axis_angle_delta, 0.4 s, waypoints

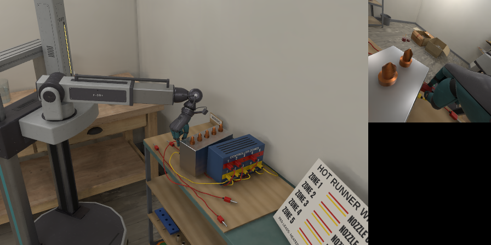R 617 158 970, 12 -7 -99, -47 -88 0, 0, tips 14 42 121, 15 65 123, 7 33 70, -8 28 64, -17 31 56. Base. Camera 1207 -1182 1884, -35 80 -48, 92 40 1

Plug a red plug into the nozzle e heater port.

position: 0.3 -0.1 0.1; rotation: -0.58 -0.25 0.77 0.4; gripper: 0.0; thumb: 0.8 3.8 -2.6; index: 0.9 -4.4 -2.2; middle: 0.0 0.0 0.0; ring: 0.0 0.0 -0.2; little: 0.0 0.0 0.1
base: 0.0 0.0 0.0
